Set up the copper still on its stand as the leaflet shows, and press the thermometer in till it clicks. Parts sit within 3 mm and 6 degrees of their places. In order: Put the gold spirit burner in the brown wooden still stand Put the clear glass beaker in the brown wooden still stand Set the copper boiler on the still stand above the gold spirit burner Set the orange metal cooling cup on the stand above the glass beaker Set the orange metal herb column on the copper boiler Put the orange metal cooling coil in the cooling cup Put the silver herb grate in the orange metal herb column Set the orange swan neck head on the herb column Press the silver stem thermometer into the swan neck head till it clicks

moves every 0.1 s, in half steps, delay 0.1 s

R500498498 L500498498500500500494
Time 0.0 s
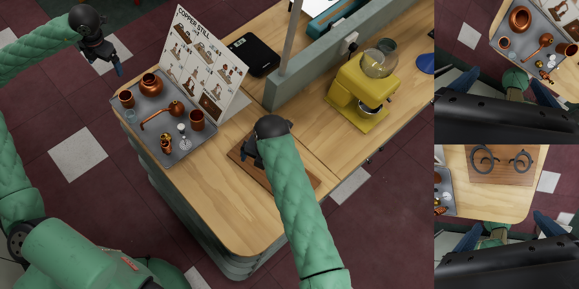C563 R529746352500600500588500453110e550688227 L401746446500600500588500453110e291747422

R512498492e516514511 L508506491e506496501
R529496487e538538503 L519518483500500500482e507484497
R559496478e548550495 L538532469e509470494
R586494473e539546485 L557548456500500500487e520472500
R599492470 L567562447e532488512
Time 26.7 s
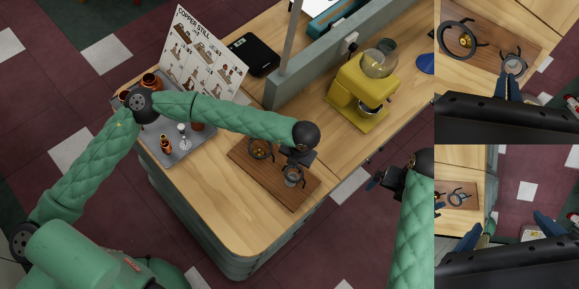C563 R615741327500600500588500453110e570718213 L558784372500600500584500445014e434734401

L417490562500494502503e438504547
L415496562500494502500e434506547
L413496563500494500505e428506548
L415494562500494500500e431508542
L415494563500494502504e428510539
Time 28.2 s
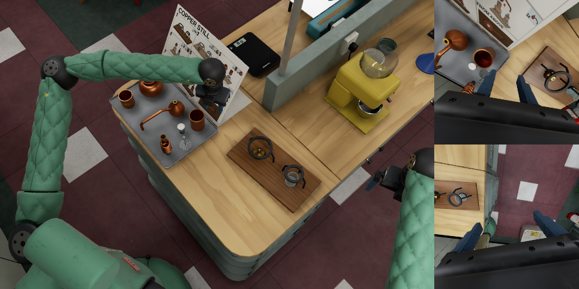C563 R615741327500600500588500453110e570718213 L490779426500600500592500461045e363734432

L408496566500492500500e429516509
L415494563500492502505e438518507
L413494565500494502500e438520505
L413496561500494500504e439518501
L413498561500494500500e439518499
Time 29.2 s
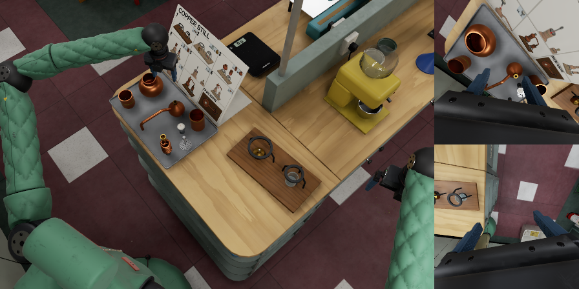C563 R615741327500600500588500453110e570718213 L444779462500600500596500472069e321741432

L422504557
L432520546500496500504
L449544531
L471564513e487526504
L489562502
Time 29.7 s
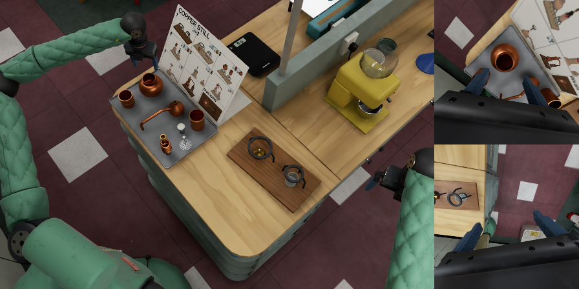C563 R615741327500600500588500453110e570718213 L425783476500600500597500477073e308748430

L496546499
L498524500
L498508500
hold
hold
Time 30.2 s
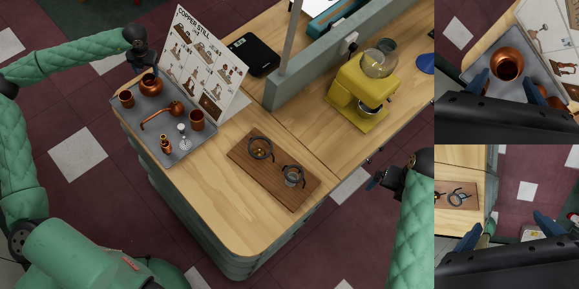C563 R615741327500600500588500453110e570719213 L424794477500600500597500477073e306751430

hold
L498510498
L499524496
L499530496
L501530496
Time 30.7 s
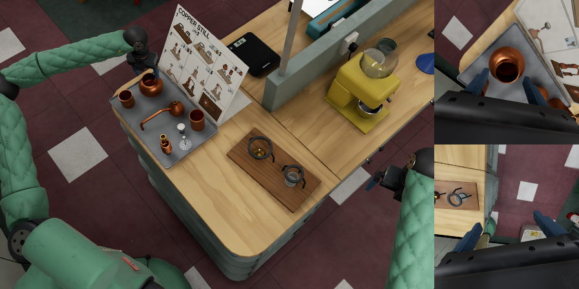C563 R615741327500600500588500453110e570718213 L424798476500600500597500477073e306753431

L500526498
L498522498
L496512497500498500500
hold
L498498500500500500500
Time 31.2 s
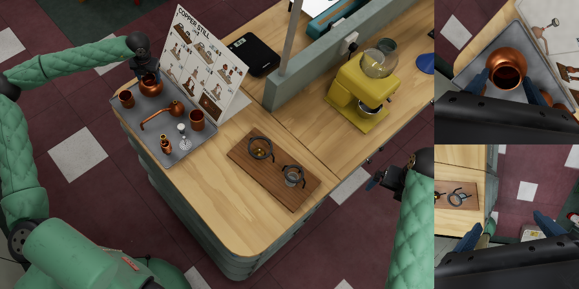C563 R615741327500600500588500453110e570719213 L425804476500600500597500478073e306756431

hold
L498498500500500500473
hold
hold
hold
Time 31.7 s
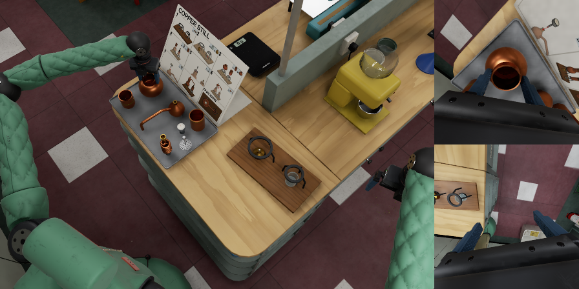C563 R615741327500600500588500453110e570718213 L425804476500600500597500478057e306756431

hold
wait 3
L496480499
L496462501e514482501
L498454500
L496458497
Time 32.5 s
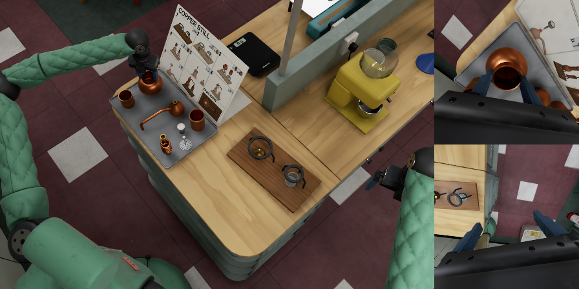C563 R615741327500600500588500453110e570719213 L425800477500600500597500478057e306754431

L496474497
hold
hold
L496496499
L496492497
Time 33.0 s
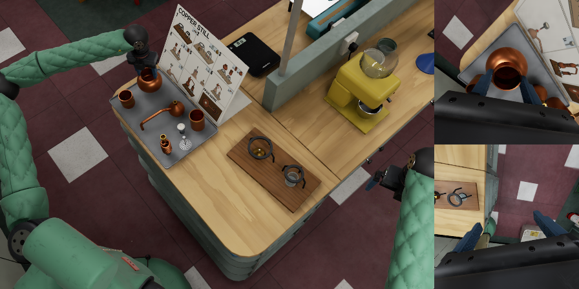C563 R615741327500600500588500453110e570718213 L425796476500600500597500478057e307752431

L499476496
L501458496
L510440490500502500500
L524428480500504500500
L549432464500506500500e554464506
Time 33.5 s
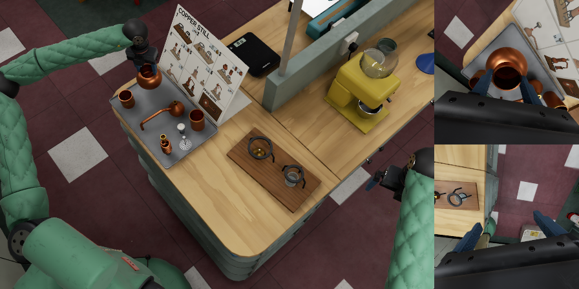C563 R615741327500600500588500453110e570719213 L427786475500600500597500477057e308749430

L568448452500508500500e566466508
L580464442502510500500e571474511
L583476434500510498500e573480512
L579480437500510498500e573482510
L574480441500510500500e578484508
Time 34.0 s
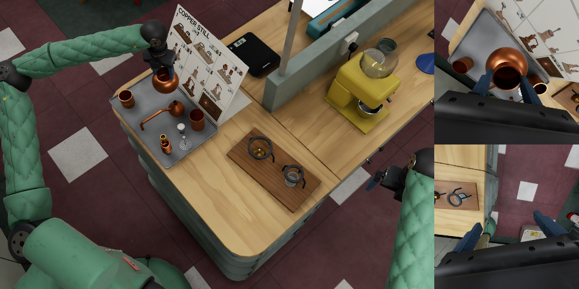C563 R616741327500600500588500453110e570718213 L447776460500600500595500469057e323740432

L578484439500510500500e582488509
L585488437500512500500e588488506
L587486439500512500500e593486503
L589482437500510498500e596486500
L587482437500510498500e596488498
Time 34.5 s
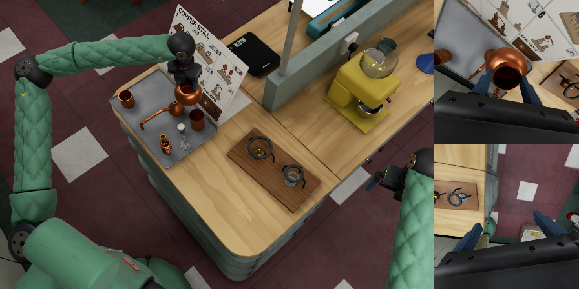C563 R615741327500600500588500453110e570718213 L471772443499600500591501459057e343735432

L587484437500510500500e601490494
L587480437500510500500e602488488
L587478435500510498500e603488485
L585476435500510498500e601490480
L586478433500512500500e604492477
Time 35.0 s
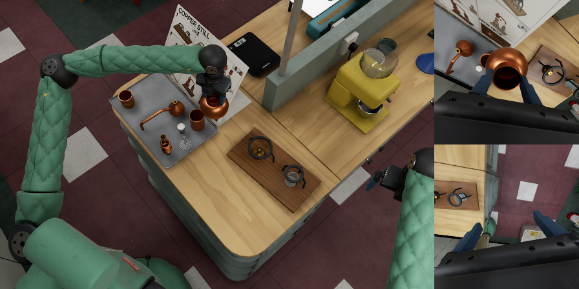C563 R615741327500600500588500453110e570718213 L496768426500600500587501450057e367730430

L583478434500512500500e603492472
L583476436500510498500e602490468
L583478434500510498500
L583482434500510500500
L581486438500510500500
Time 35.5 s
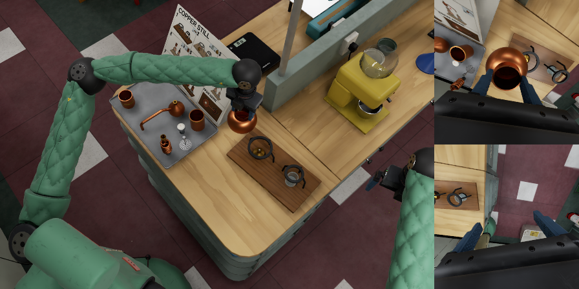C563 R615741327500600500588500453110e570718213 L520763408499600500581501442057e392725422

L576492441500510498500e595506459
L557518456500508498500e575514471
L536544472e553528488
L514562488e530540504
L501568496e521542510
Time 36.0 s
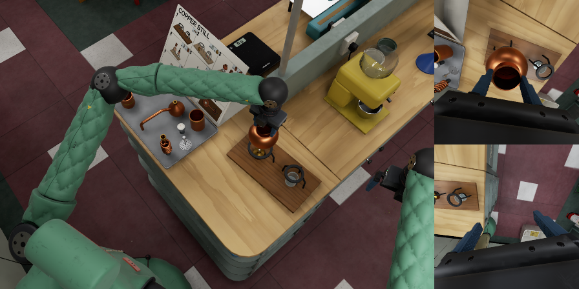C563 R615741327500600500588500453110e570718213 L537769396500600500577500437057e410727414

L496552499e515534509
L494528497e516524503
L496512497e516518499
L496500497
hold
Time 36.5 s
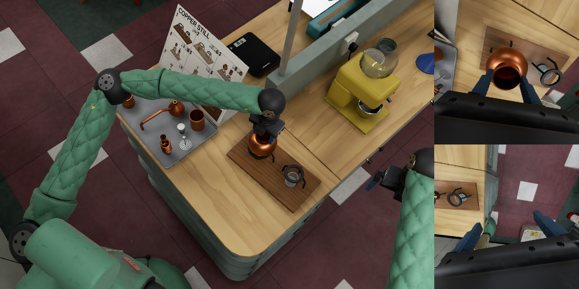C563 R615741327500600500588500453110e570718213 L537780396500600500577500437057e411733417

hold
hold
hold
L492506499
L488516500
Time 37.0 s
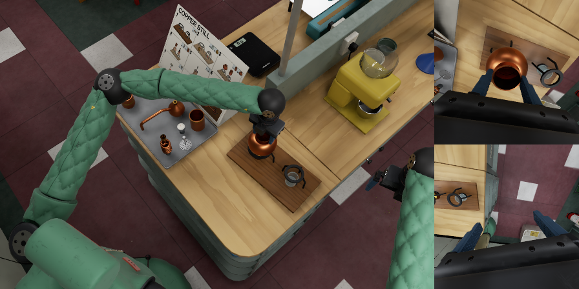C563 R615741327500600500588500453110e570718213 L536781396500600500577500437057e411733417

L489516502
L494512501
L498512500
L498512500
hold
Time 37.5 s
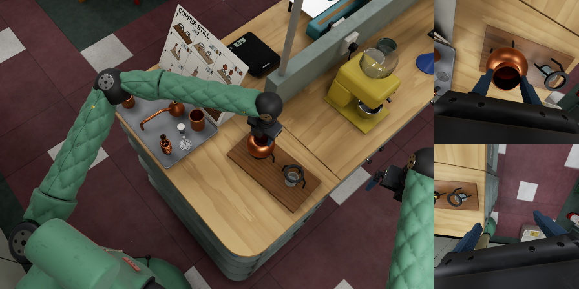C563 R615741327500600500588500453110e570718213 L535786396500600500577500437057e410735418

hold
hold
L496500499500500500514
L496500499500500500513
hold
L498496500
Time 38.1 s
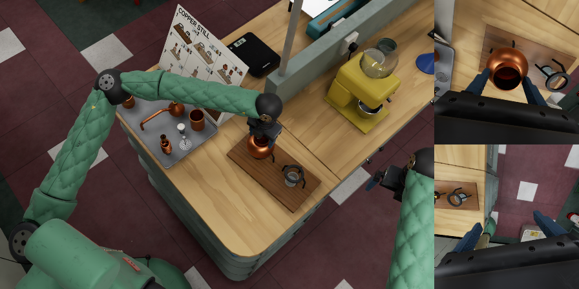C563 R615741327500600500588500453110e570718213 L535787396500600500577500437070e410736419

hold
hold
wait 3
L496480497
L494458497
L491438502
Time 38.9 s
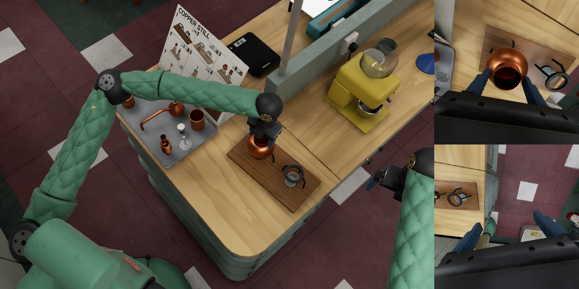C563 R615741327500600500588500453110e570718213 L535785396500600500577500437070e410735418

L482428509e502474488
L461438521
L439460533500498500500
L420486546500496500500
L412506549500494500500e431514534
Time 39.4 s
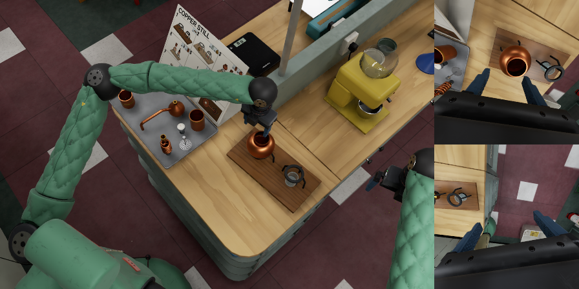C563 R615741327500600500588500453110e570718213 L528771401500600500578500437070e402728419

L409518550500494500500e427516533
L410522548500494500500e427520531
L412522547e427522529
L407522550500496502505e422524528
L405522551500494502500e420526524
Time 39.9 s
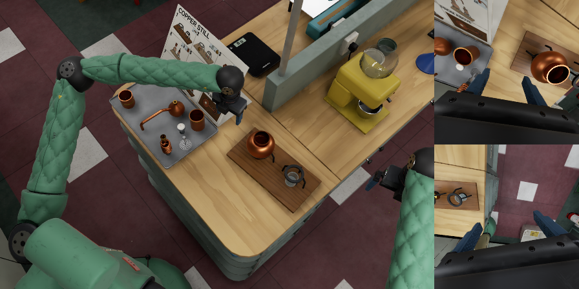C563 R615741327500600500588500453110e570718213 L504776415500600500581500441070e378731429

L405524549500494500500e423528520
L410522546500496500500e426526517
L417522541500496500500e434526514
L440536529e455528512
L464548518
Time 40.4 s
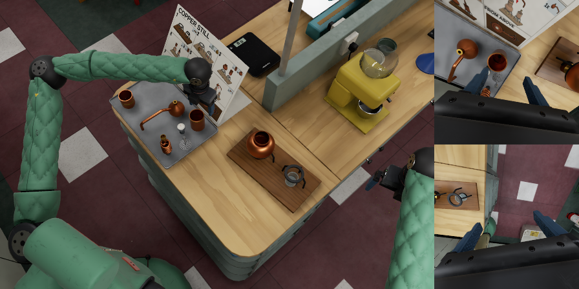C563 R615741327500600500588500453110e570718213 L479783428500600500583500445075e352737434

L484546509
L495536505
L498520500500498500500
L498508498
L498500498500500500500
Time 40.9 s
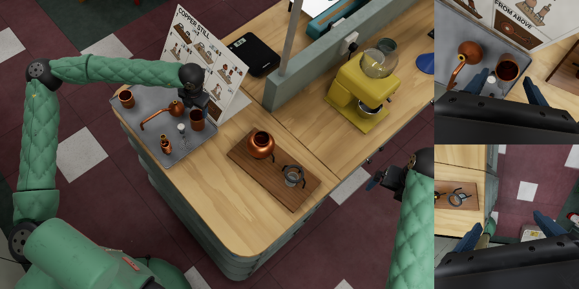C563 R616741327500600500588500453110e570718213 L475794431500600500584500446075e348743436

hold
hold
hold
L498510498
L499522496
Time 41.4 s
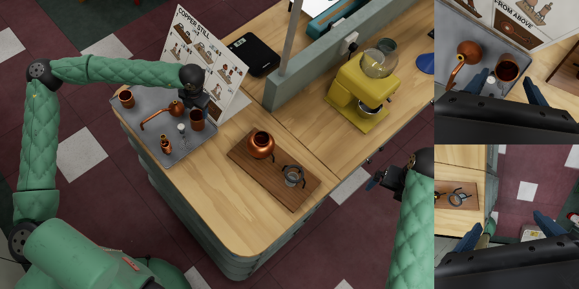C563 R615741327500600500588500453110e570718213 L475794431500600500584500446075e348743436

L498530498
L498532500
L496532499
L496530499e511514504
L496526499
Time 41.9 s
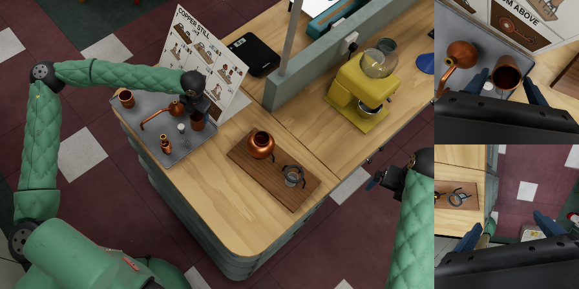C563 R615741327500600500588500453110e570718213 L475804431500600500584500446075e349747437

L498522498
L498512500
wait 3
L496498497500500500473
hold
L498498500
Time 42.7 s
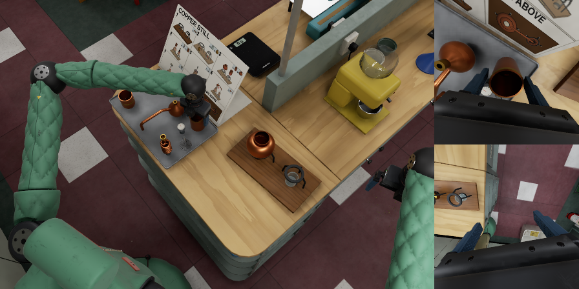C563 R615741327500600500588500453110e570718213 L475808431500600500584500446075e349749437

hold
hold
hold
hold
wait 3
L498478500
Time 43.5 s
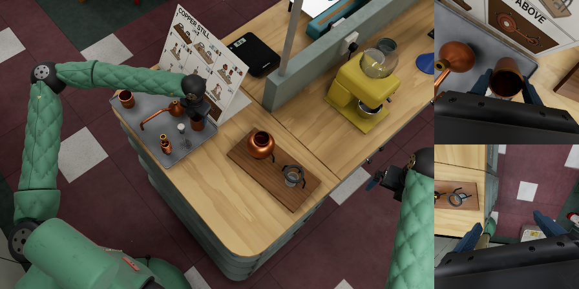C563 R615741327500600500588500453110e570718213 L476808431499600500584501446060e349749438

L498458500
L496452499
L496458497
L498474500
L498490500
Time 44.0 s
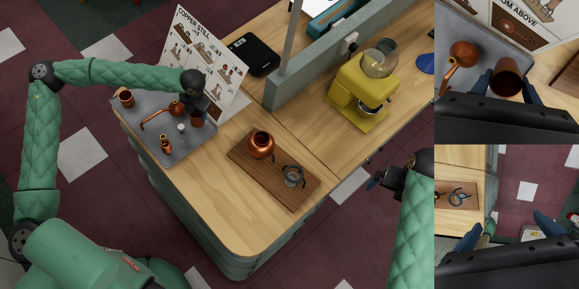C563 R615741327500600500588500453110e570718213 L475800431500600500584500445060e349746437

hold
hold
L498478500
L498456498e513482494
L505434493e520472492
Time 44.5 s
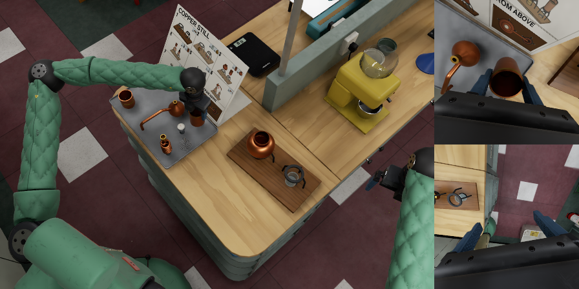C563 R615741327500600500588500453110e570718213 L476797431499600500584501446060e349745436

L515420485e530468489
L529412475e547464486
L543418467e562466485
L559434458e576470484
L570450450e587474482
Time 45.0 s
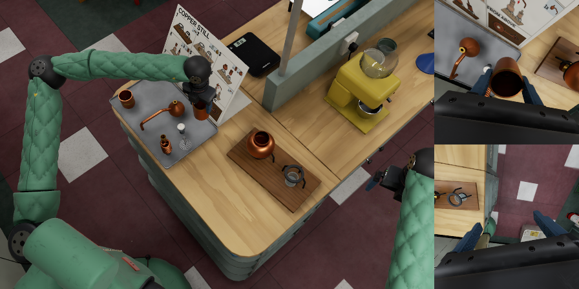C563 R615741327500600500588500453110e570718213 L482777426499600500584501446060e356734433

L578462443500502500500e593478479
L580468440e600482476
L582468440e601484472
L584464440e602486468
L580466442500502498500e598488465
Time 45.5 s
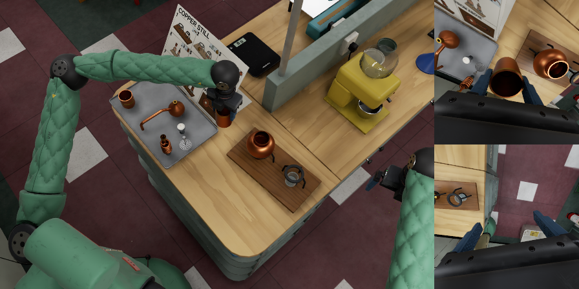C563 R615741327500600500588500453110e570718213 L504767411499600500583501445060e379726426

L578470441e594490463
L576476441e595494459
L577480437e598496455
L578478439e599498451
L580474440e600500445
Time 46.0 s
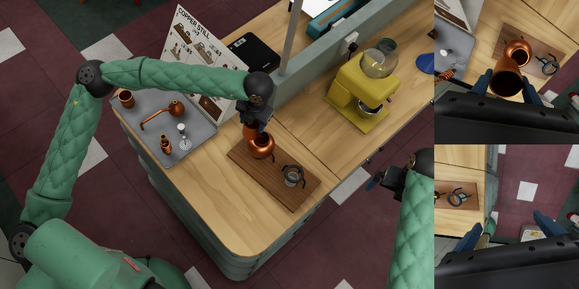C563 R615741327500600500588500453110e570718213 L527761395499600500583501444060e403722415

L585472438e603502436
L587472439500502498500e607504428
L585476438e603506426
L580482442
L566498449
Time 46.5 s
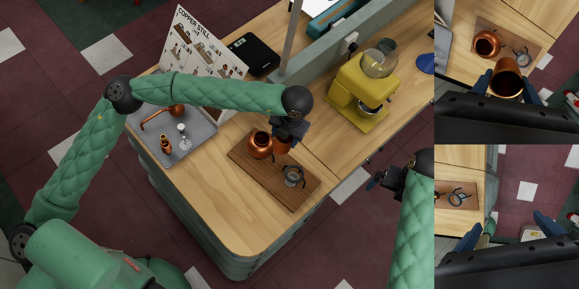C563 R615741327500600500588500453110e570718213 L551754378499600500583500443060e427720398

L550522459
L531554473
L515578486
L500578498
L493562503e515534509
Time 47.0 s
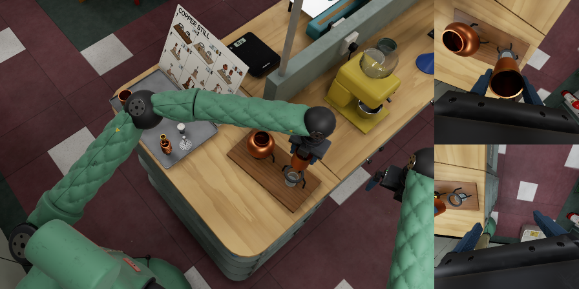C563 R615741327500600500588500453110e570717213 L564765368500600500582500443060e440726391

L492544499
L494526497
L496512497
L496504499
hold
